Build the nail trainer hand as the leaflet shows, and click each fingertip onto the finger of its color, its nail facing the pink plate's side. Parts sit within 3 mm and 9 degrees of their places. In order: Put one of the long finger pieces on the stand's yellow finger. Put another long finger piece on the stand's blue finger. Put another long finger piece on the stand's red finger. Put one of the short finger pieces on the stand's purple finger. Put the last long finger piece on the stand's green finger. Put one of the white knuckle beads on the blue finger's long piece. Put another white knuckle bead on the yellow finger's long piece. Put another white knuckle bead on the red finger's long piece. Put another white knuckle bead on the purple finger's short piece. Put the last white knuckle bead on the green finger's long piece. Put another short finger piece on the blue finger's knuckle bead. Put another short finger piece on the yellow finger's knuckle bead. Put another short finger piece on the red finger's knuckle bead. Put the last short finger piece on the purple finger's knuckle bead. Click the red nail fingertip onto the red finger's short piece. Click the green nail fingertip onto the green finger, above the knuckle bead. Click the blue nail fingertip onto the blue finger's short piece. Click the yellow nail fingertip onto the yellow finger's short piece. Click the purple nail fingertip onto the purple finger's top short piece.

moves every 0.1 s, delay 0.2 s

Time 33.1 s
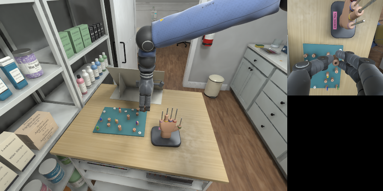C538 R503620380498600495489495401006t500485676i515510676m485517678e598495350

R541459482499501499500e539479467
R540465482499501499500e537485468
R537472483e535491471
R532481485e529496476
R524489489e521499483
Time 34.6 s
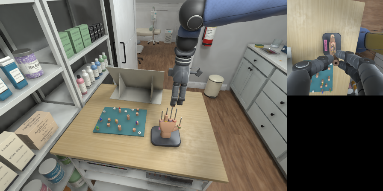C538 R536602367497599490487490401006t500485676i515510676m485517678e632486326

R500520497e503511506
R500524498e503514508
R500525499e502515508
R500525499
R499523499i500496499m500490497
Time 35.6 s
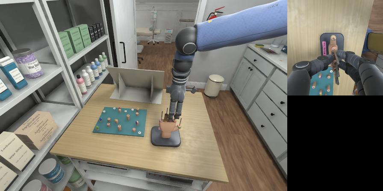C538 R536622366497599490487490401007t500485676i515512677m485517679e632497334

Rt500504499i500497499
Rt500503499i500498499m500494498
Rt500501500i500499500m500498500
Rt500499500i500501500m500501500
Rt500498500i500502500m500502500
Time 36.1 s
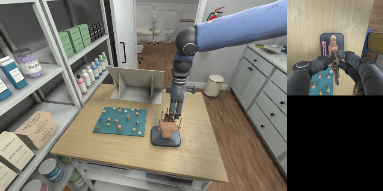C538 R536622366497600491487490401007t500485676i515512677m485517679e632498334

Rt500496500i500503500m500503500
Rt500496500i500504500m500504500
Rt500495500i500506501m500504499
Ri500506501m500501499
hold
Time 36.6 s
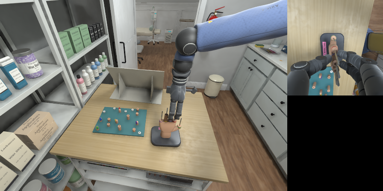C538 R536622366497600491487490401016t500480677i515516677m485521679e632498334

hold
R499497499
R499488498i500501500
R499477497e504489491
R499465497e503482487
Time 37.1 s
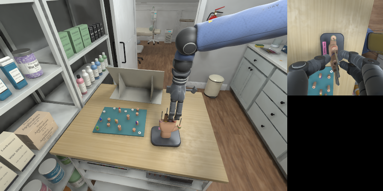C538 R536622366497600491487490401021t500477677i515521678m485522678e632497334

R497457499e501479486
R490461503e495481492
R483471507
R472488514
R461503521
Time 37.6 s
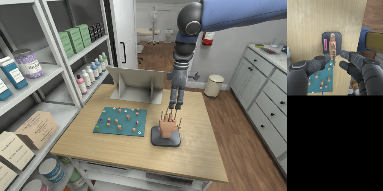C538 R533603367497600491487491401022t500477677i515521678m485522678e631488328

R454517525501500499500e457506531
R451525526e453510533
R451530525502499500500e453517533
R451534524e453522532
R453538523502500500500
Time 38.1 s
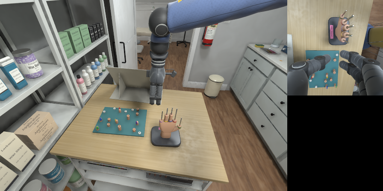C538 R511610380498600491488491401022t500477677i515521678m485522678e609488341

R455541522502500500500
R458543522502499500500
R460543522e457531522
R463540519503500501500e461530518
R468536516e466529515
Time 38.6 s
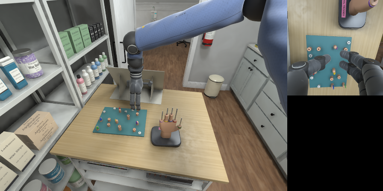C538 R487632393500600491489491401022t500477677i515521678m485522678e582502357

R477529511
R486520507
R493510503
hold
hold
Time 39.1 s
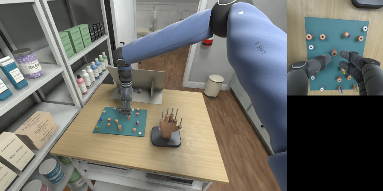C538 R474649400499600493489493401022t500477677i515521678m485522678e565514364

hold
R499509500
R499518501
R500521501
R501517499
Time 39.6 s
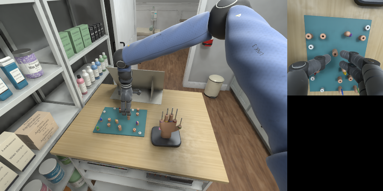C538 R474652401499600494489494401022t500477677i515521678m485522678e565516365

R500512498
R499508498
hold
hold
hold
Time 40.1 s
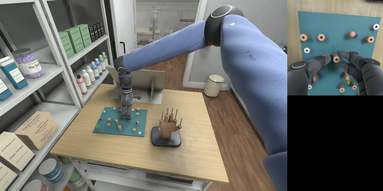C538 R474660401499600494489494401022t500477677i515521678m485522678e564522367

Rt500505500i500495500m500494500
hold
Rt500505500i500495500m500494500
Rt500505500i500495500m500495500
Rt500503499i500498499m500497499
Rt500502500i500497500m500498500
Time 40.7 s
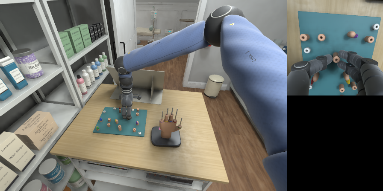C538 R474660401499600494489494401012t500482677i515517678m485517678e564523367

R499494499t500502499i500498499m500498499
R499485498t500505498i500496499m500496499e497492498
R501478497t500507497i500495498m500494498e500485496
R504474495500499499500e505484495
R512469493500498500500i500495498e515481493
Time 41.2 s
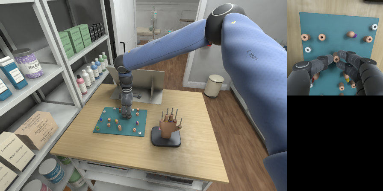C538 R474657401499600494489494401007t500485676i515514678m485514678e564520366

R521463489500497500500t500507498
R529458485500495500500i500495498
R535457481499493499500
R538457479499491499500m500495498
R537458479499490500500e536469478
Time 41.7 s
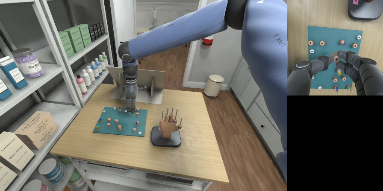C538 R483639396499600495494495400005t500486676i515514678m485513678e576506360

R537459479499489499500t500505497
R537460478499488499500t500505498i500496499m500496499
R538461477499487499500
R539462476499488499500t500506498i500495498m500495498
R541465476499490499500e537478468
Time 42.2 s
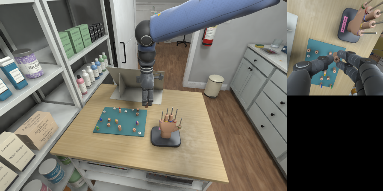C538 R505616385500600495514495401005t500486676i515514678m485513678e597489347

R543468476499491499500e538481466
R541474477499492499500m500496498e537487468
R539480478498494499500e534492472
R532486481
R522491487499499499500
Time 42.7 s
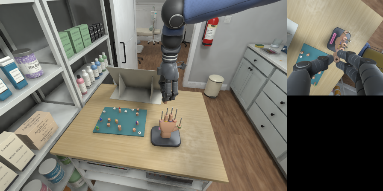C538 R528598373501600496532495405005t500486676i515514677m485513678e619477329

R513496492
R505498496
hold
hold
hold
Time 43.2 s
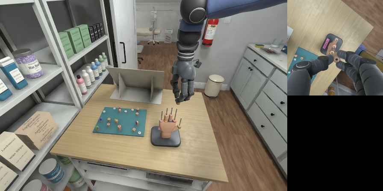C538 R539595367502600494535494406005t500486676i515514677m485513678e629477321

hold
R499510499501500499500
R499521500
R499520500
R499514499e501507505
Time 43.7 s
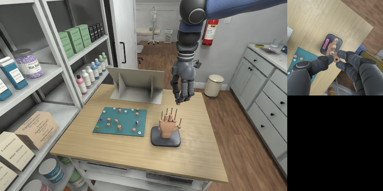C538 R539597367503600495535494406005t500486676i515514677m485513678e629477322

R499516499e500508506
R498521498e501513509
R499523498e502515510
R500522499t500504498i500497499m500497499e502514509
R500523499t500505498
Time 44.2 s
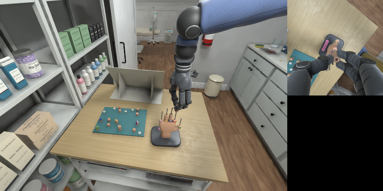C538 R539608367503600495535494406005t500486676i515514677m485513677e628482327

R499524498i500496499m500496499
R500518498t500506498m500495499
R500511498m500496499
Rm500495498
hold
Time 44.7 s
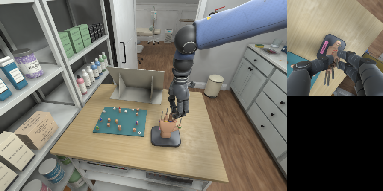C538 R539621367503600494535494406005t500486676i515513678m485513678e628489332

hold
Rt500503498i500498499m500498499
Rt500501500i500501500m500501500
Rt500499500i500502500m500502500
Rt500497500i500503500m500503500
